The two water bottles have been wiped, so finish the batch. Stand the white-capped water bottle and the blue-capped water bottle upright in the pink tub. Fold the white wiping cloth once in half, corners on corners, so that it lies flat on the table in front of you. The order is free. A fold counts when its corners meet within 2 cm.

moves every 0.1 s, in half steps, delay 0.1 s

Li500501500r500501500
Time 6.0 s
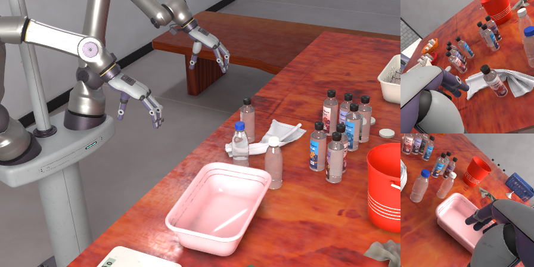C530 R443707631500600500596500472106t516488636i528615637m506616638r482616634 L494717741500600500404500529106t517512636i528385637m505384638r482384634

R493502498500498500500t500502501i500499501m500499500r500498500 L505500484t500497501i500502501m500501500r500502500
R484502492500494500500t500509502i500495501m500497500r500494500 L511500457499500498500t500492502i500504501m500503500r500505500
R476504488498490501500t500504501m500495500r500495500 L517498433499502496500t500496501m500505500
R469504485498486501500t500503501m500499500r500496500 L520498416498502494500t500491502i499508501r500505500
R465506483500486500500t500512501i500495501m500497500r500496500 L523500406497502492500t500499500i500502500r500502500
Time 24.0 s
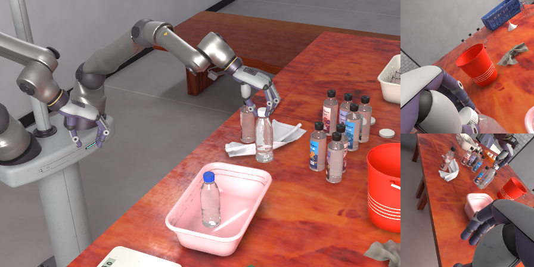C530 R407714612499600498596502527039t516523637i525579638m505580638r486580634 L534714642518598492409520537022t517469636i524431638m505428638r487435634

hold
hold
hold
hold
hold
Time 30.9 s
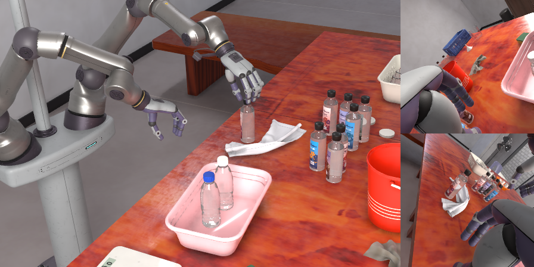C530 R463737657514599499589488544036t516525637i525578638m505578638r486579634 L523712666520598491443519580036t517474636i525422638m505419638r486420634

R579542546500502490500 L528502564503516500500m500501500
R580544548502502489500 L528504564500514500500i500501500m500501500
R579544546502504489500 L526504563500514500500
R581544545500504490500 L528502564500514500500t500499500m500501500
R581544545500504490500 L528504564501514502500
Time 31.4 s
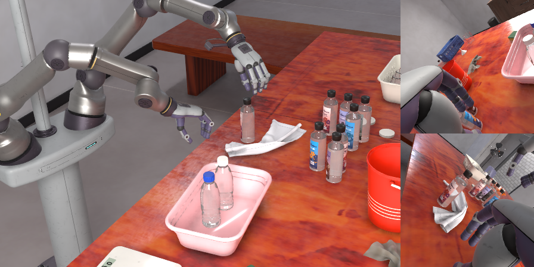C530 R485748671522598499589481542036t516525637i525578638m506578638r486579634 L531713684519598489455519587038t517476637i525422638m505421638r486421634

R582544547500502487500 L528506564501516502500r500501500
R581544545500502487500 L525506564500516500500
R578544544502504489500 L525504564500514500500
R567538537501504492500 L523504555500510500500
R553528528500502493500 L518504541500508500500
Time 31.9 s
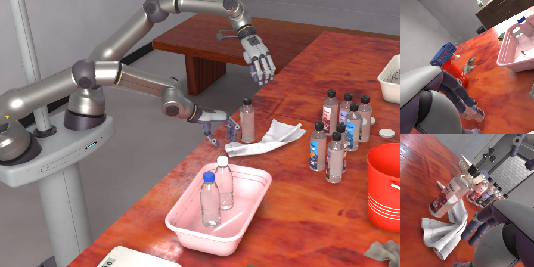C530 R507761684530595499588473540036t516525637i525578638m505578638r486579634 L538714701517598486468519593037t517475637i525422638m505422638r486422634

R529514516501502494500 L509502523501506502500
R511506504
hold
hold
R507514502499500498500
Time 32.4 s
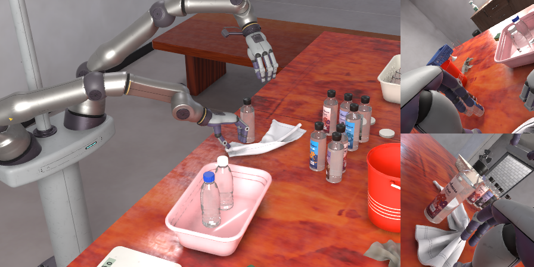C530 R514765688533594499587470538036t516525637i525578638m506578638r486579634 L541714707516598486472518594037t517475637i525422638m505422638r486422634

R514528505499500496500 L500500500
R513534508499500496500
R508530504
R505528504499500498500
R502524499
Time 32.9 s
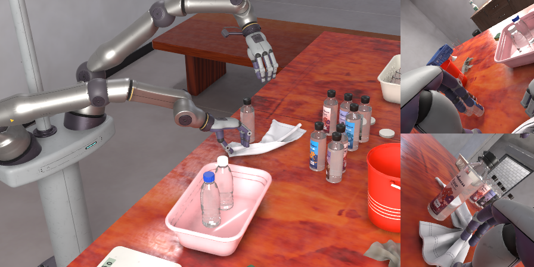C530 R517771689535594498587468539036t516525637i525578638m505578638r486579634 L541714707516598486472518594037t517475637i525422638m505422638r486422634

R491516494499502506500
R479514488499504516500
R474514485499504518500t501495501
R470512483498504521500t501493502
R470512483498506521500t501491502
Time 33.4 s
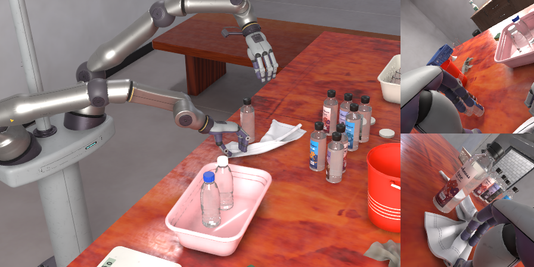C530 R514774687528596497590475537030t516531636i525578638m506578638r486579634 L541714707516598486472518594037t517475637i525422638m505422638r486422634

R471514484498506521500t501490502
R472516486498506521500
R474516485497506520500t501489502
R474516485497504520500t502488502
R475516486497504517500t502488501
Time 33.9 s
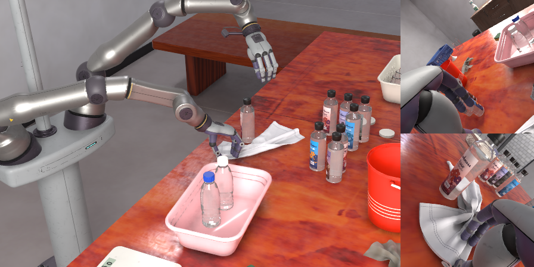C530 R506775683510599494594492532032t516529636i525578638m505578638r486579634 L541714707516598486472518594037t517475637i525422638m506422638r486422634

R484516492500502510500t501489501
hold
R496516498500500503500
hold
hold
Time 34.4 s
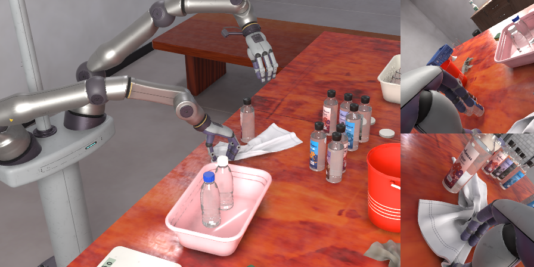C530 R503775681503600493595499531038t517523637i525577638m506578638r486579634 L541714707516598486472518594037t517475637i525422638m506422638r486422634

R480514483500494503500t500494500 L498504494500504500500
R462514466500486503500 L496506488500510500500
R453512453501482502500t500495501 L491508482501514502500
R448512449502480503500t500498500m500499499r500498500 L488510477504516502500
R442512446501482504500t500505499i500498500m500498499r501494500 L481512471504516502500
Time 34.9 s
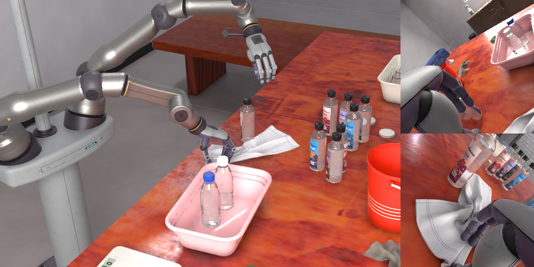C530 R497775675504600493592499539039t517522637i525577638m506578638r486579634 L540715705515598485478518596037t517475637i525422638m506422638r486422634

R441512447500482503500t500509498i500496499m500497499r501494500 L479514468503516500500
R441512447500482503500t500508499i500495499m500497500 L478514467504518499500
R444512447501482504500r500498500 L478512467504518499500
R444510447501482504500t500500501r500498500 L475512466504516502500
R444510447500484503500t499498501i500498500m500499500r500498500 L475514466504516502500
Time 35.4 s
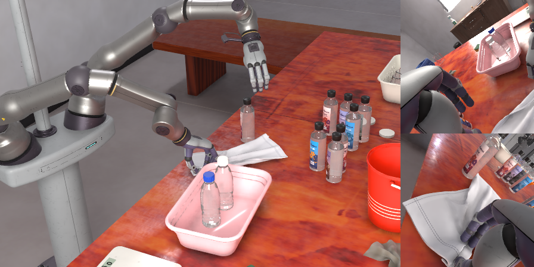C530 R483775661505600494584499554025t518533635i525574637m506574637r486572634 L534718696512598487494514599037t517475637i525422638m506422638r486422634

R444510444500484503500t499496501i500499501r500498500 L475518466506516501500
R447510445501484504500r500498500 L476520468504516499500
R450512440501486504500r500498500 L473524467503516500500
R454512437500488503500t500497501 L472530469504514502500
R457512435500488503500 L472534469506514501500
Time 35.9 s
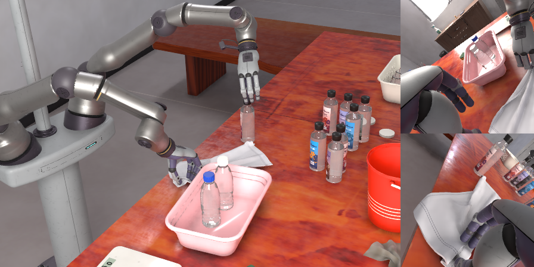C530 R470775647505600495576499565026t517531636i525575638m506573637r487569634 L526724687510599489509510599037t517475637i525422638m506422638r486422634

R458512434498488504500 L471536467504514499500
R460512433498490504500m500499501 L472538469503512500500
R460512433500490503500r500499500 L472538469503512500500
R460512433500490503500m500499500 L472538469504514499500
R461512434500490503500i500497500 L470536470504514499500
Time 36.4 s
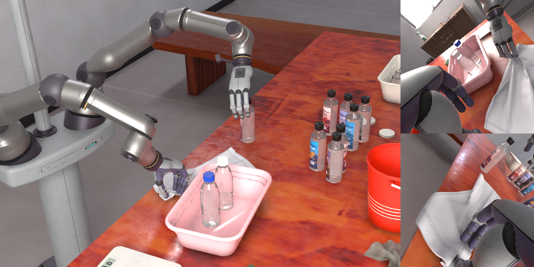C530 R460775629506600495569499572027t517530636i525575638m505573638r487568634 L518734679509599492521506598037t517475637i525422638m505422638r486422634

R465512439500492503500 L474532472503512500500
R470512445500492503500 L478528477503510500500
R481512467 L488518487
Rr500499500 L496506495
R495512496497500502500
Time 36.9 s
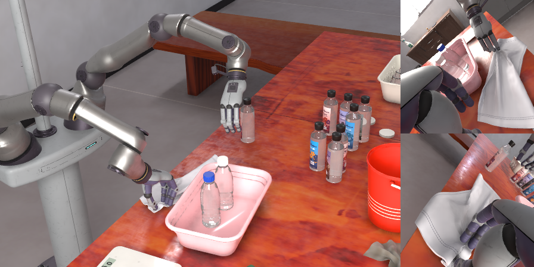C530 R453775615506600496564499577026t517530636i525574638m506572637r487567634 L512742672508599494531503595037t517475637i525422638m506422638r486422634

Rm500499500
hold
Rt500499500
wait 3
R496500498m500501500r500501500 L492520499503502500500t500499500i500501500m500501500
R494488499t500498501i500499500m500502501r500505500 L483540497503504500500m500499500r500501500
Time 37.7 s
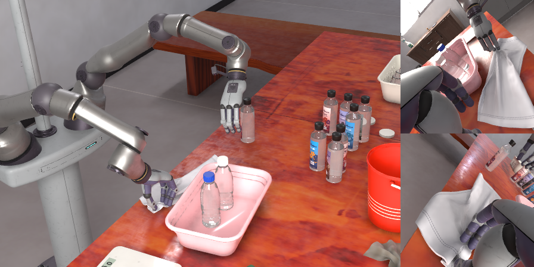C530 R453775615506600496564500577026t517530636i524574638m506571637r487567634 L512742672508599494531503595037t517475637i525422638m506422638r486422634

R495476504t500497501i500503500m500505501r499509500 L478552497504504502500t500495499i500504499m500501500
R496470511500504500500t500498500i500503500m500504500 L476554498506504501500t500498500i500502500m500502500r500502500
R487478527500514500500i500502500 L474560495504504499500t500497500i500502500m500501500
R481490544500524500500t500501500i500499500m500499500r500501500 L471564494502504499500t500499500i500501500m500502500r500502500
R476498558500530500500r500499500 L468568494500504500500t500497500i500502500m500501500r500502500
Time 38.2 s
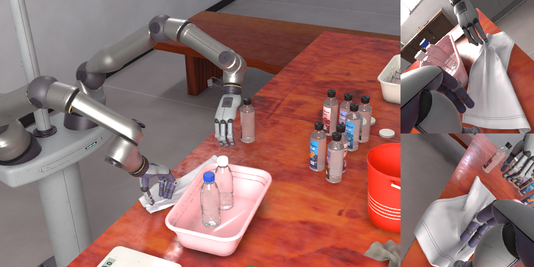C530 R451770618505600495567500574032t516527637i525576638m506576638r486575634 L506756672507600498534500594032t517472637i525425638m505423638r486423634

R472506560500532500500t500501500m500499500 L470566493499504498500t500492498i500505499m500503499
R476516548500526500500t500501500i500499500m500499500 L478560494t500499500i500501500m500501500
R484528529500518500500 L486550498t500502500m500502500
R492532513 L492542499
R498528504 L499532498
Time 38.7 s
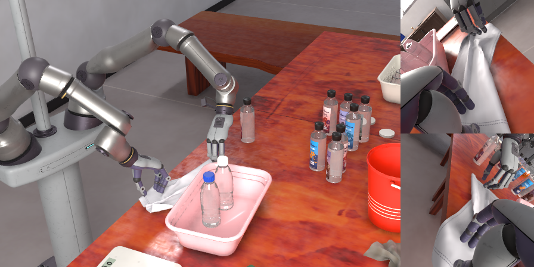C530 R444773631504600494584500555029t517529637i524574638m506574638r486574634 L499773670508600497536500593026t517469636i524428638m505426637r486425634

R510518493500494500500 L510518497
R519514486500488503500 L521510495
R525514479500486503500 L526510491i500498501
R526512478500486500500m500501500 L526510491t499501501
R528512477500484500500i500503501 L528510491i500497501
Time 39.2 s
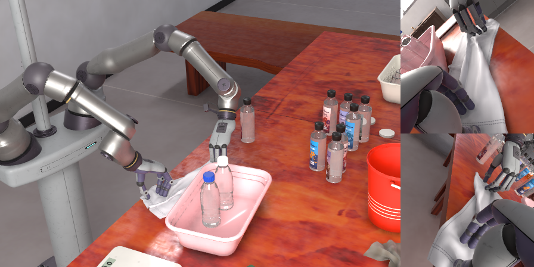C530 R448775629503600494580501559027t517529637i524572637m506573638r486574634 L502776669508600497536500593026t517470636i524428637m506427637r486425634

R527512480500484500500 L528510491502500499500i500496501
R528512477500484500500t498500500i500503501 L527510490
R528514477500484500500i500504501m500501500 L527510490i500496501
R526514478500486500500 L527510493
R523514481498488501500 L524510492
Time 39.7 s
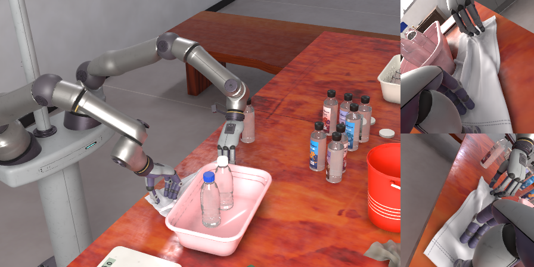C530 R455775624505600495571500571027t517529637i524572638m506574638r486574634 L509776666508600497537500593028t516471637i524427638m506427637r486425634

R513514488498492501500i500504501
L507510500
R500514497
Ri500504501
hold
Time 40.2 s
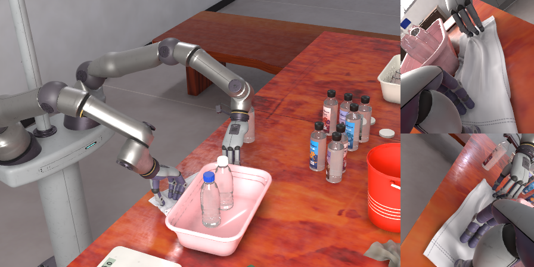C530 R458775622505600495567500574027t516530637i524573638m506574638r486574634 L512776665508600496537500593028t516471637i525426638m506427637r486425634

R500510497t500498500i500505501 Lt500501499
R499498498 L508512497
R497482502t500498500i501506501m500501500r500501500 L515512494
R490472507i500503500 L518512491i500498500
R483472510i500499499 L520512490502498499500i500499500r500502500
R474482515500502500500i500497499r500501500 L520512490t501496500i500502500m500501500r501506500
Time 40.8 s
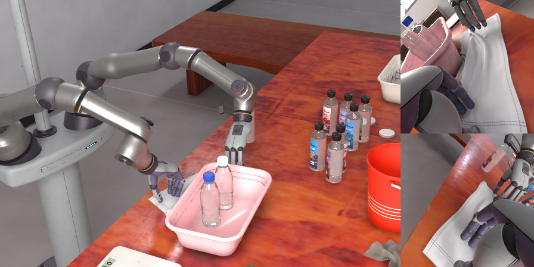C530 R457771622505600495567501575032t516528637i525578639m505575638r486575634 L515776663508600496537501593028t516471636i524427638m506427637r486425634

R469492518500504500500m500501500 L518510491502496496500t501492499i500505500m500502500
R467498519 L518510491t501488497i499506499m500503499
R470500517500502500500 L517510493500498497500t500491498m500503499r500502500
R483500510 L510510497500498497500t500498500i500501500m500502500r500502500
Lt500503501i500498501r500502500
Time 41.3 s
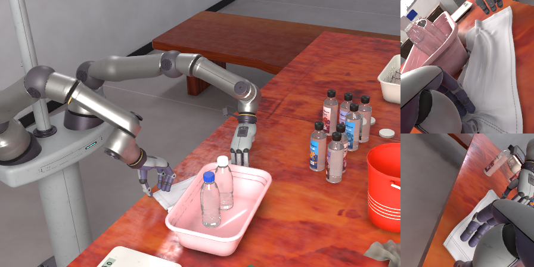C530 R449770627505600495569501573032t516528637i525576638m506576638r486576634 L519776660509599496535500594011t517460634i524435636m505430637r487432634

L503508500t500504502r500502500
Lt500504501r500502500
Li500497501
Lt499503501i500497502
R501502502500502500500 Lt500503501
R506506511500508500500 L500500503t500504501i500495502m500499501r500498500
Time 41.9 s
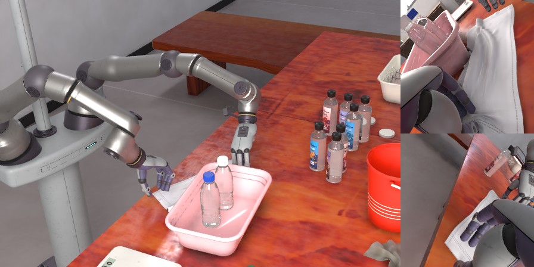C530 R449770627505600495569501573032t516528637i525576638m506576638r486576634 L520776660510599496534500594015t517464636i524435636m505431637r487435634

R512508523500514500500 L500490503t500504501i501493502m500497501r499494500
R517512533500518500500 L497478502t500506501i501492501m500495501r499491500
R515514534500520500500 L495470504500502500500t500503500i500496500m500498500r499494500
R511516524500516500500 L489472506501508502500t500504500i500496500m500497500r500495500
R507520512499510498500 L485476506501512502500t500501500i500498500m500499500r500498500
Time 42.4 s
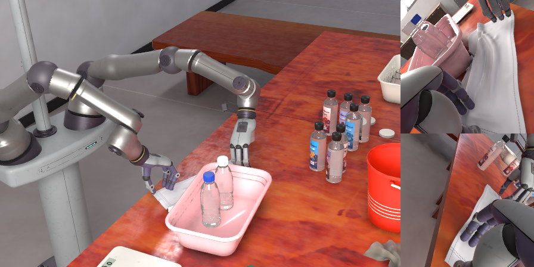C530 R452773634503600494579501562032t516528637i525576638m506576638r486576634 L519771661510599496536500593027t517470637i524427638m505427638r486426634

R502520506 L482480506501514502500t500502500i500498500m500498500r500498500
R500516500500500500500 L480484507501516502500
R493512490500498500500 L480492507501518502500
R487512480500496500500t501500500 L479500508501518502500
R482512469501494502500 L474506509500522500500
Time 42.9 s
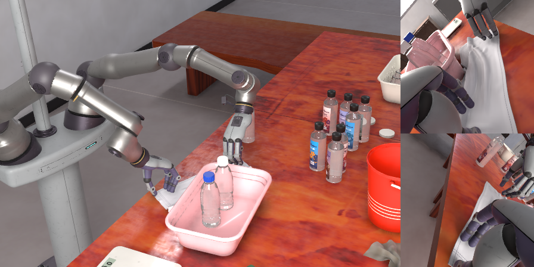C530 R452775634504600494580500560031t516529636i525576638m505576638r486576634 L513767663508600496549499587032t516473637i525425638m506425638r486424634

R477512462500492503500t500498501i500499501 L470506510500524500500
R476512461498492501500t500497501 L467506512501526502500
R477512462498492501500 L467506512501526502500
R478514467500494503500t500497500i500497500 L472504509501524502500
R481514471500496503500 L479504508501518502500
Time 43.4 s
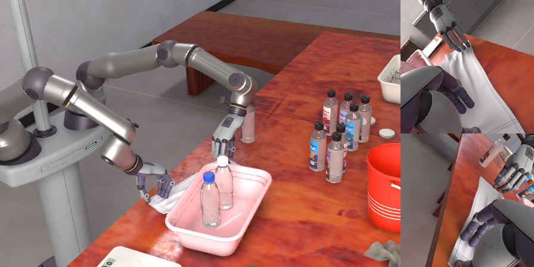C530 R447775625505600495576499565032t517528637i525578639m505576638r486576634 L505769666507600494568499573032t516473637i525425638m505424638r486424634

R488514484i500496499 L489502506500510500500
L497500502
Ri500496499
R496512498t500497501
hold
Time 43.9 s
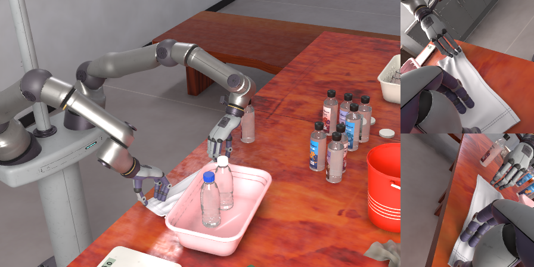C530 R446775622505600495575500566031t517528636i525575638m506576638r486576634 L503769667507600494573499568032t516473637i525425638m505424638r486424634

R496512498498498501500
Rt500496501
Ri500499500 L498502501
Rt500495501 L491506512500498500500
Ri500500501 L482510523500494500500
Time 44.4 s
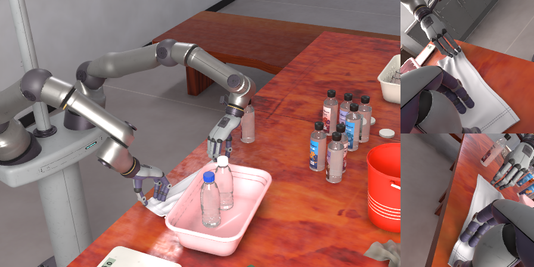C530 R446775622505600494575500566030t517528637i525574638m506576638r486576634 L502769667507600494573499569032t516473637i525425638m506424638r486424634

L474514532500492500500
L471516534500492500500
Ri500501500 L479518528500494500500
L487520517
Rt500497500 L495522506501498502500
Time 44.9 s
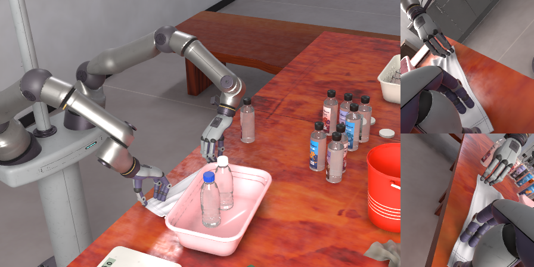C530 R446775622505600494575500566032t516527637i525574638m506576638r486576634 L496774675507600494568499573032t516473637i525425638m506424638r486424634

L498522501
Ri500501500 L500514500500500500500
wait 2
Rt500498500 Li500498501
R497514500t500501500i500499500m500498500r500498500 L500514500t500497500i500501501m500502500r500502500
R498514501t501505499i500498500r500495500 Lt500495499i500501500m500502499r501506500
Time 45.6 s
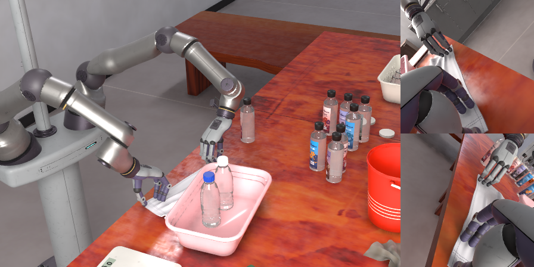C530 R445775622505600494575500566033t516526637i525575638m505576638r486576634 L496776676506600494568500574031t516473637i525425638m505425638r486424634

R500514503t502518496i499491498m500495498 L499514498t501486497i499507499m500505499
R502514503t503531490i499484495m500492497 L498514497t502475492i499514496m500508497r500505500
R502514503t504534486i498480493m500490496r500498500 L498514497t504468487i498519494m500511496
R501510502t503523490i499485495m500491497r500497500 L498512497t503475489i499517494m500510497r500503500
R501508502t502516493r500496500 L498510497r500503500
